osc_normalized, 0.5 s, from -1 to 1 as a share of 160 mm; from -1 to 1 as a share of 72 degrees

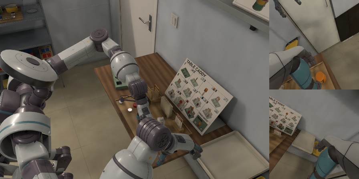R 675 -497 338, 0 0 -100, 100 0 0, 119, tips 21 -13 152, 30 130 154, 6 130 155. L 659 -168 99, 0 0 -100, -21 98 0, 65, tips 21 -15 153, 33 -100 155, 9 -100 154. Camera 386 -908 1122, 21 71 -67, 96 -28 0

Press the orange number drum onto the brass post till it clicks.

[0.000, 0.000, 0.000, 0.000, 0.000, 0.000, -1.00, 0.000, 0.000, 0.000, 0.000, 0.000, 0.000, 0.000, 0.000, 0.000, 0.009, 0.002, -0.328, 0.000, 0.000, 0.000, -0.08, 0.000, 0.000, 0.000, 0.000, 0.000, 0.000, 0.000, 0.000, 0.000]
